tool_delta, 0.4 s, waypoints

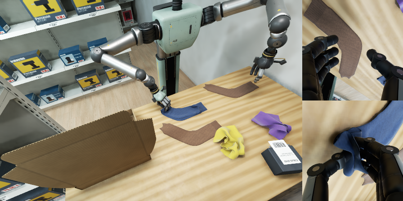R 12 772 608, 40 88 -26, 73 -48 -48, 7, tips 0 -11 143, 23 9 145, 0 14 146, -23 10 145. L 602 624 686, 0 100 0, -42 0 -91, 50, tips 0 35 145, 23 -33 147, 0 -33 146, -23 -33 147. Base. Camera 805, -9 74 66, 99 12 0

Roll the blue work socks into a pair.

R499512497531500500493t500506498i500499499m500494498r500499500 L500500500500500500500t500500500i500500500m500500500r500500500 B500500500
